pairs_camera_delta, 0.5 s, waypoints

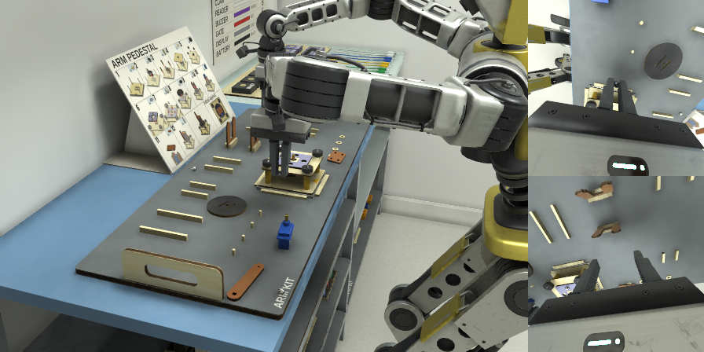R 17 -169 1395, -1 90 44, 32 -41 85, 62. L 32 -13 1136, -1 90 44, -95 -15 28, 10. Base. Camera 588, 1 -90 -44

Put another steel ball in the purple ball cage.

R: position x=-12 y=-27 z=+82 rotation rx=+0.3 ry=+0.0 rz=+0.1 grip=+7 | L: position x=+26 y=-36 z=+83 rotation rx=-0.2 ry=+0.0 rz=+0.0 grip=-9 | base forward=+0 left=+0 turn_left=+0.0
